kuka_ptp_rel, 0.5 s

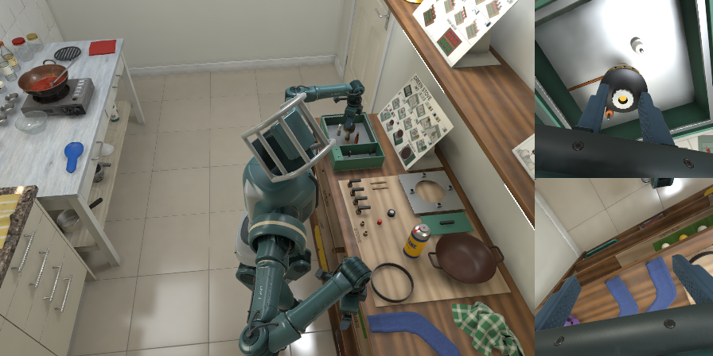R joints 44 94 -14 130 -67 111 -138, 271 -366 297, 0 0 -100, 0 100 0, 110. L joints 114 101 -115 78 -94 87 140, 289 667 120, 0 0 -100, 32 95 0, 36. Torso joints 431. Base. Camera 139 -852 1390, -12 65 -75, 99 16 -1

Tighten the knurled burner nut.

L: PTP_REL {A1 -1.34, A2 -0.11, A3 1.01, A4 0.09, A5 0.29, A6 -0.30, A7 12.59}
